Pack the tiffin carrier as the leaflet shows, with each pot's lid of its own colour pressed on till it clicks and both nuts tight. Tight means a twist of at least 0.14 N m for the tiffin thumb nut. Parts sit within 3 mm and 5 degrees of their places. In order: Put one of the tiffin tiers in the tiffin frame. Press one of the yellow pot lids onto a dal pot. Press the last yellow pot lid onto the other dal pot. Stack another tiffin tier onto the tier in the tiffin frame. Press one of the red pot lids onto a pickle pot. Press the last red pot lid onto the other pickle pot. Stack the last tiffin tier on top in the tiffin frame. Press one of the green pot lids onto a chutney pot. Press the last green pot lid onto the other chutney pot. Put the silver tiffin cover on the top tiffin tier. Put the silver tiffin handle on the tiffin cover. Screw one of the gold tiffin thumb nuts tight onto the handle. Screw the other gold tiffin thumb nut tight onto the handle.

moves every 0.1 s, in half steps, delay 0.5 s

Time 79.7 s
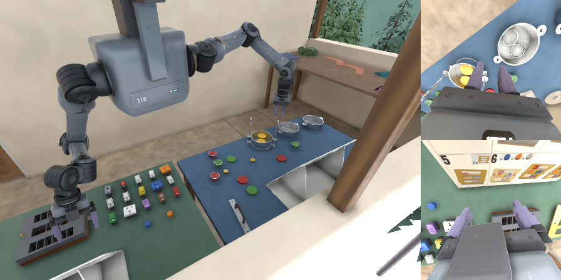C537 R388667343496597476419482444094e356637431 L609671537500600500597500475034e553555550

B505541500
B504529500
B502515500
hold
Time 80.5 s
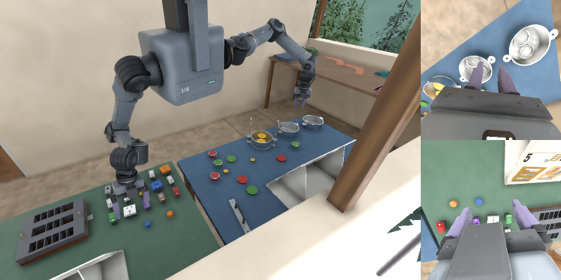C537 R426668363496597476419482443094e391637449 L646671558500600500597500475034e587555569

hold
hold
R500504500 L500504500
R500518500e500518500 L500518500e500518500
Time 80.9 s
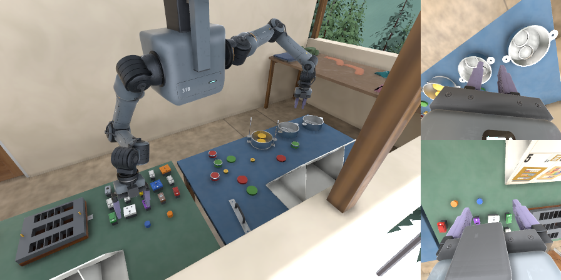C537 R425667363496597476419482443094e390637449 L645671558500600500597500475034e587555569

R500534500e499536498 L500534500e500536500
R500544500e500544500 L500544500e500544500
R500548500e505544503 L500548500e502544499
R500546500e505542503 L500546500e502542499
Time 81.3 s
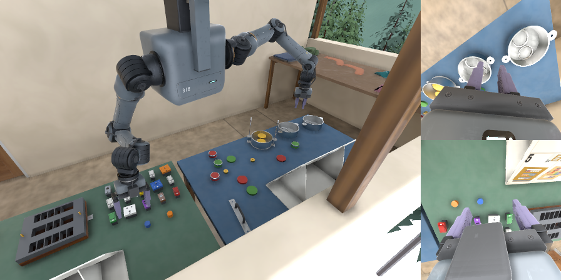C537 R426667363496597476419482443094e390637449 L645671558500600500597500475034e587555569

R500536500e499538498 L500536500e498538501
R500522500e490528495 L500520500e495528504
hold
hold
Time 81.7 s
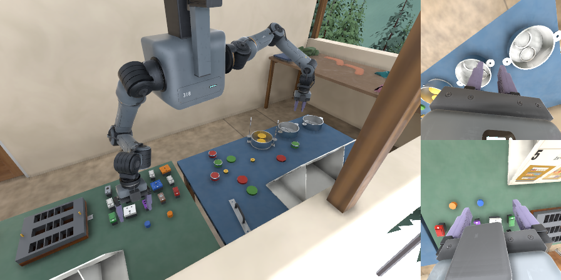C537 R426674363496597476419482443094e391644449 L645678558500600500597500475034e587562568

hold
hold
L500502500
L508502506500506500500
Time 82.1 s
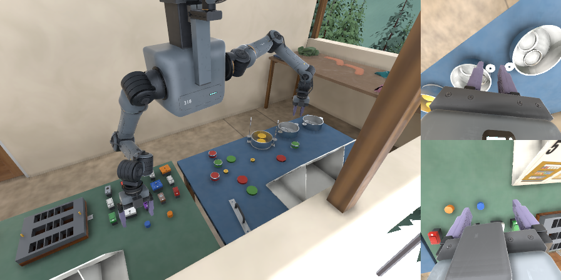C537 R426683363496597476419482444094e390652449 L645686558500600500597500475034e587570569

L523504514500518500500
R500500500 L545510527500542500500
L568514542500568500500
L577516550500582500500
